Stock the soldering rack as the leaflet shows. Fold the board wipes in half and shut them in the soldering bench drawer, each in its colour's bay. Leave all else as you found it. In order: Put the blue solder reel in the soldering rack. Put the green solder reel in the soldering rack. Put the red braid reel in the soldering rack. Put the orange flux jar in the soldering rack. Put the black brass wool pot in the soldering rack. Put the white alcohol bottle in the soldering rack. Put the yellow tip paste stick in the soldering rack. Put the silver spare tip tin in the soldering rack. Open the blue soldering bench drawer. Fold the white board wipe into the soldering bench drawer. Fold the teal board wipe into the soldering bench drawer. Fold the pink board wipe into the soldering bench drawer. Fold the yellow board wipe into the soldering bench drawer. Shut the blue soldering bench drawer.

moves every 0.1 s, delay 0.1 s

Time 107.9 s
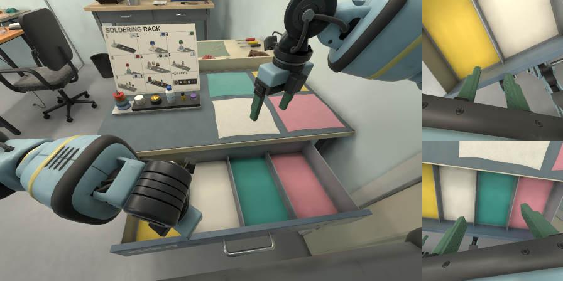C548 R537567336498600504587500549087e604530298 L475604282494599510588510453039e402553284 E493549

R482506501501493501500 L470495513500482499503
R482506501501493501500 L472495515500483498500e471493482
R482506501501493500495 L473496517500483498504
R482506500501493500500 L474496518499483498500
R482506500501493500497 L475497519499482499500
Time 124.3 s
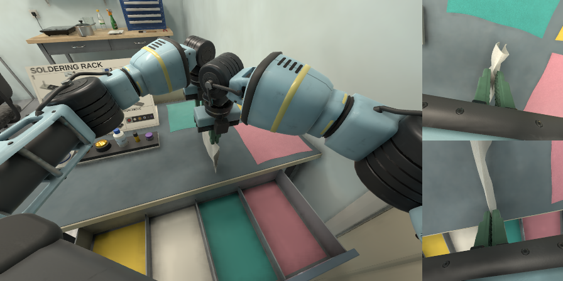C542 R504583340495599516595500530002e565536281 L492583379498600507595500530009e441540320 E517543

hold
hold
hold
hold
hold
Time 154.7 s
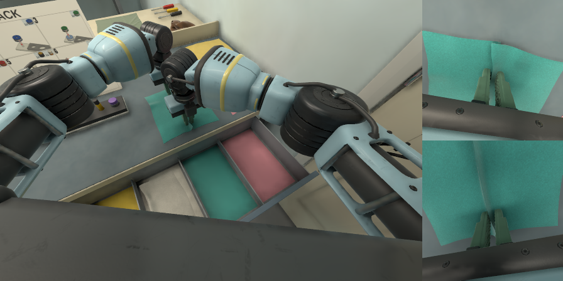C557 R481609343497600506588500548010e546550295 L462610378500600501588499548010e427550309 E506557

hold
R501503501500500500504
hold
R501503501500500500495
hold
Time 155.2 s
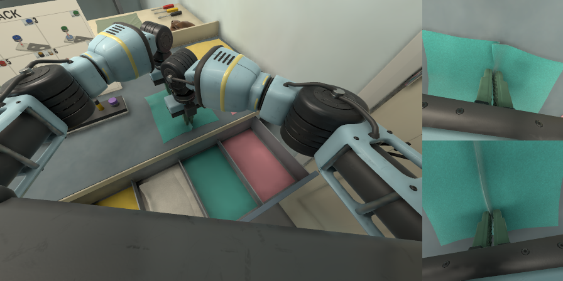C557 R481609343496600506588500548002e546550295 L462610378501600500588499548005e428550309 E506557

hold
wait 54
R501498500 L499498500
R501492500 L498492500500500501500
R500486500501500500500 L499486500501500501495
R500482500502500501500 L500482500
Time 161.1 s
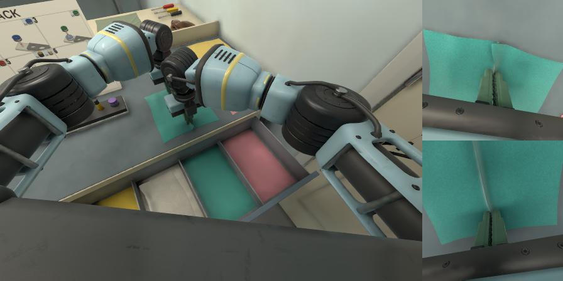C557 R482607342496600507588500548002e547549295 L462607378500600500588500548004e427549309 E506557

R500481500 L500482500501500500500
R500482500501500501500 L500482500
R499483500501500501500 L500482500501500501500
R500483500501500501500 L500482500
R500483500501500501500 L500483500501500501500
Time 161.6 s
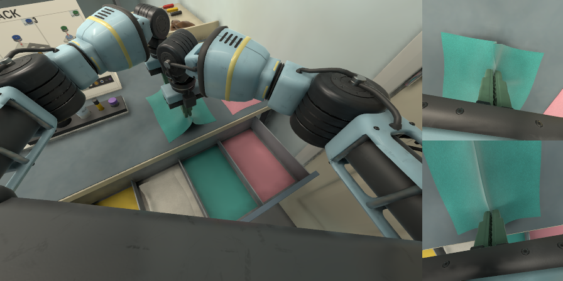C557 R482597342495599509588500548002e550544296 L462597378499600502588500548002e425545310 E506557

R500482501502500501500 L500482500
R500483500 L500482500501500500500
R500483500501500501500 L500482500501500500500
R500482500501500501500 L500483500501500501500e498488499
R501482500501500501500 L500483500501500501500
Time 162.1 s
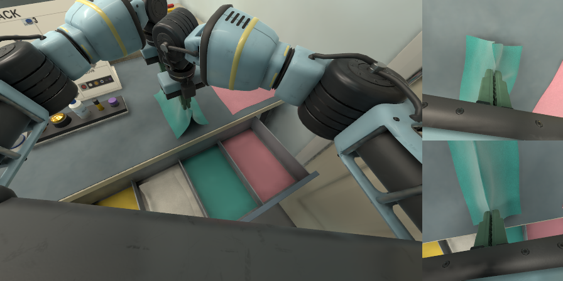C557 R482587343493599512588500548002e551539296 L462587378498600504588500548002e424540310 E506557

R501482500502500500500 L500482500
R500483500502500500500 L500483500501500500500
R500486500501500501500 L500485500
R500489500 L500489500
R500494500 L500494500
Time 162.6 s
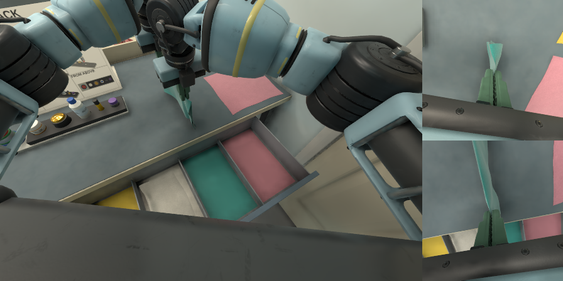C557 R482579343492599515588500548002e553535296 L462579378498600506588499548002e424535310 E506557

R499498500
hold
hold
hold
hold
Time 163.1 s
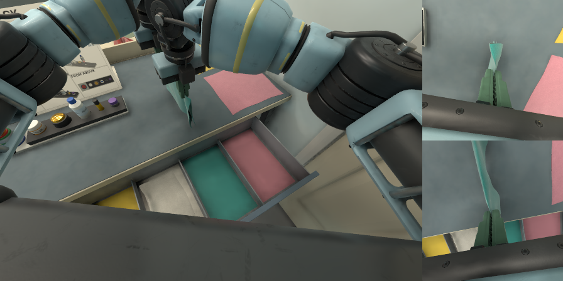C557 R482578343492599515588500548002e552534296 L462578378497600506588499548002e424535310 E506557

hold
hold
hold
hold
hold
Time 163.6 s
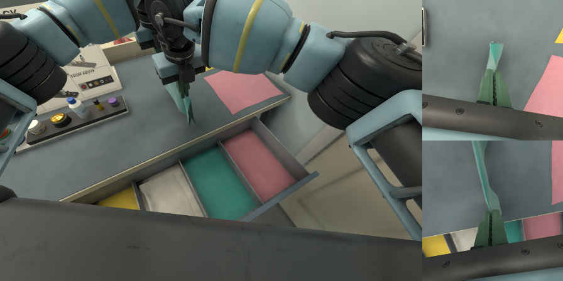C557 R482578343492599515588500548002e552534296 L462578378497600506588499548002e424535310 E506557

hold
hold
hold
hold
hold
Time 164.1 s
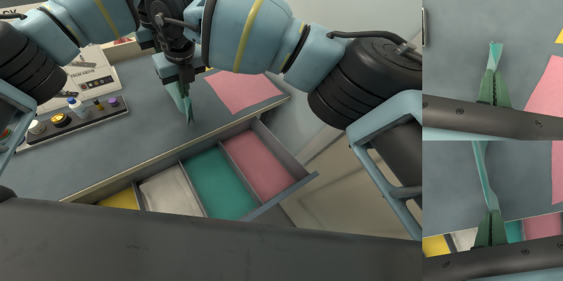C557 R482578343492599515588500548002e552534296 L462578378497600506588499548002e424535310 E506557

hold
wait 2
B498500500
B488497500
R500500499501500500500 B474492500
L501497496501500501500 B460488500
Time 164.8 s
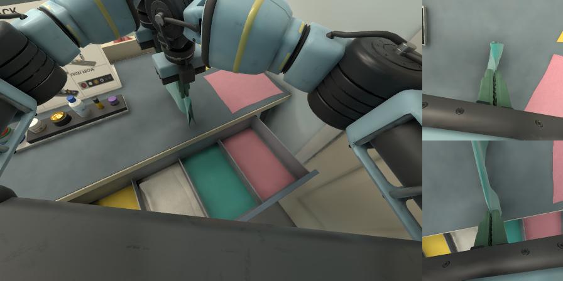C557 R482579342492599515588500548002e552534297 L462579378498600505588500548002e424535311 E506557

B451486500
L500498498501500500500 B449485500
B455487500
B466490500
R500501502 B481494500
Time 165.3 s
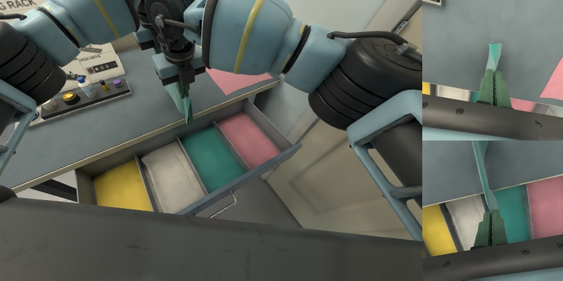C556 R482578343492598516588500548002e553534297 L462578378497600507588499548002e424535311 E506557

R500502503499500500500
hold
hold
hold
hold
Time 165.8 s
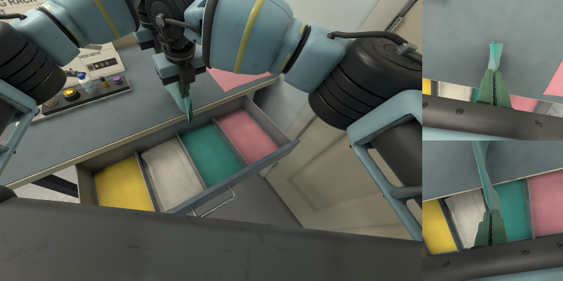C557 R482578343492599515588500548002e553534296 L462578378497600506588500548002e424535310 E506557

R500499499
hold
hold
hold
hold
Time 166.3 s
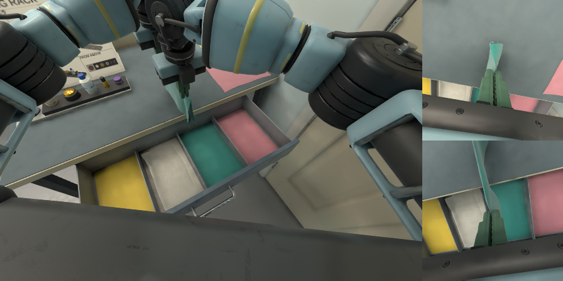C557 R482578343492599515588500548002e553534296 L462578378497600506588500548002e424535310 E506557

hold
hold
hold
hold
R504500498 L504500498
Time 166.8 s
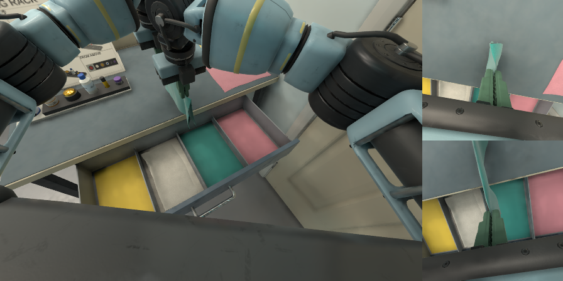C557 R482578342492599515588500548002e553534296 L462578378497600506588499548002e424535310 E506557

R510500496 L509500496
R517500494 L517500493
R522500492 L523500491
R527500490 L528500490
R530500488 L530500489
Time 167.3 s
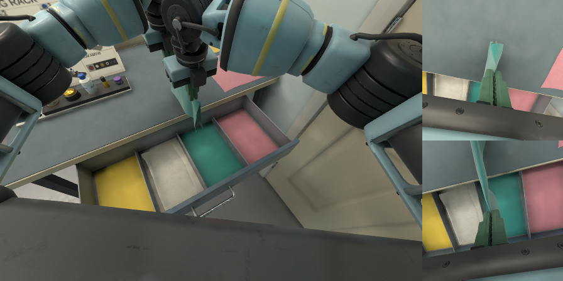C557 R491578339492598515588500548002e565535297 L472578374497600506587500548002e427536310 E506557

R531500487 L532500488
R531500487 L531500487
R531500488 L531500487
R531500488 L531500487501500501500e517497501
R532500488 L532500488e519496500
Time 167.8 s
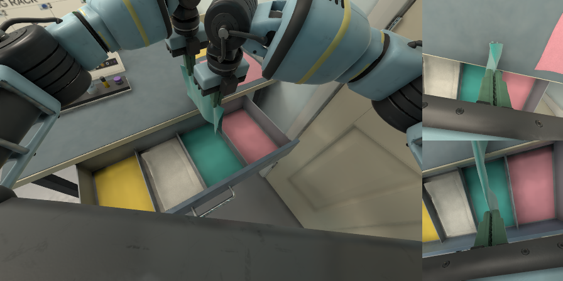C557 R508578332492598515588500548002e583536294 L488578367496600507588500548002e436536310 E506557

R531500487 L532500488e521498500
R530500488 L531500488e520498499
R530500488 L531500488e521499498
R532500487 L531500488
R531501487 L531501488
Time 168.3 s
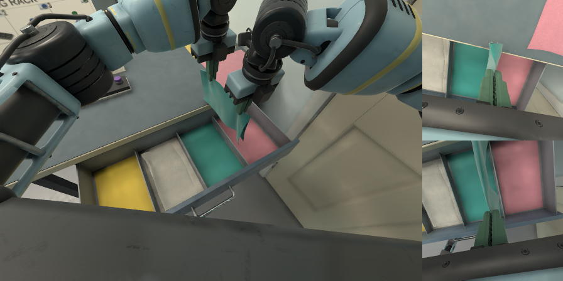C557 R527578324491598515588500548002e600538288 L507578360496600507588500548002e448535310 E506557

R526507489 L526507489
R520513493 L520513492
R511519496 L511520496
R505523498 L505524499
R501525499 L501525500
